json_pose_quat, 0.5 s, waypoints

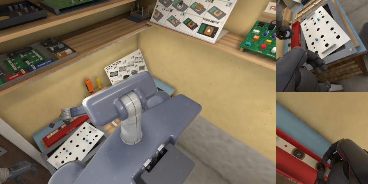R 643 88 881, -1 0 -100, 100 1 -1, 6, tips 17 32 107, 18 60 108, 7 45 63, -10 43 56, -22 42 51. L 416 391 960, -4 10 -99, -23 97 11, 23, tips 15 -28 125, 24 -66 125, 6 -66 125, -10 -40 66, -21 -39 59. Base. Camera -145 153 1828, 49 -49 -72, -71 -70 -1
{"right": {"position": [0.643, 0.088, 0.881], "rotation": [0.003, -0.702, -0.712, 0.006], "gripper": 0.006, "thumb": [0.017, 0.032, 0.107], "index": [0.018, 0.060, 0.108], "middle": [0.007, 0.045, 0.063], "ring": [-0.010, 0.043, 0.056], "little": [-0.022, 0.042, 0.051]}, "left": {"position": [0.416, 0.391, 0.960], "rotation": [0.016, 0.117, -0.992, -0.054], "gripper": 0.023, "thumb": [0.015, -0.028, 0.125], "index": [0.024, -0.066, 0.125], "middle": [0.006, -0.066, 0.125], "ring": [-0.010, -0.040, 0.066], "little": [-0.021, -0.039, 0.059]}, "base": [0.000, 0.000, 0.000]}

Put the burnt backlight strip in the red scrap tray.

{"right": {"position": [0.646, 0.090, 0.847], "rotation": [0.000, -0.702, -0.712, 0.002], "gripper": 0.000, "thumb": [0.018, 0.036, 0.104], "index": [0.019, 0.053, 0.105], "little": [-0.021, 0.042, 0.051]}, "left": {"position": [0.417, 0.390, 0.960], "thumb": [0.016, -0.028, 0.125], "index": [0.024, -0.065, 0.125]}}
